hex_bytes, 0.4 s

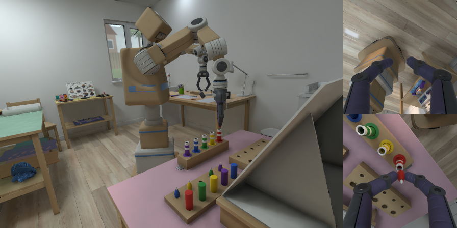R 198 233 709, 0 100 -1, 15 1 99, 8, tips 0 -11 145, 0 14 146. L 250 168 1377, 0 100 0, 91 0 -41, 23, tips 0 20 146, 0 -20 147. Base. Camera 364, -2 25 97, 100 6 0

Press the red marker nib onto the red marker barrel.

7FD7EC802800800800FFF800800800800800800800800800800800800D0D800800800800800800800800800
